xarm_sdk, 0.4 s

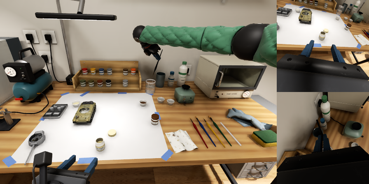R 908 -816 1000, -16 -68 -71, -97 23 0, 4. L 701 -146 846, 52 -76 -39, -83 -56 0, 58. Camera 408 -43 1226, 57 -67 -47, -75 -66 3
right.set_servo_cartesian([908.3, -816.4, 999.6, 179.7, -44.7, -103.1])
right.set_gripper_position(34)
left.set_servo_cartesian([700.5, -146.4, 846.3, 179.9, -67.1, -55.7])
left.set_gripper_position(448)

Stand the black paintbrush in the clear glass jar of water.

right.set_servo_cartesian([909.4, -825.7, 993.2, 180.0, -45.2, -103.3])
right.set_gripper_position(4)
left.set_servo_cartesian([700.4, -146.3, 846.7, 179.9, -67.1, -55.7])
